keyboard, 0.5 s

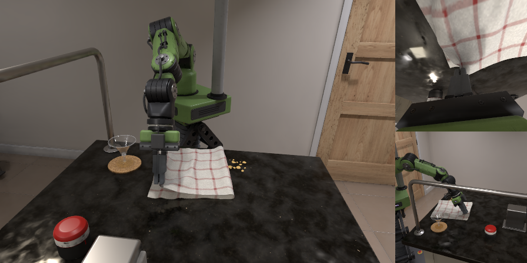R -91 392 550, -1 90 -43, 100 0 -2, 2. Camera 1340, 1 42 91, 100 -1 0

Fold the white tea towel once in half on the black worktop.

> a7 f22 s2
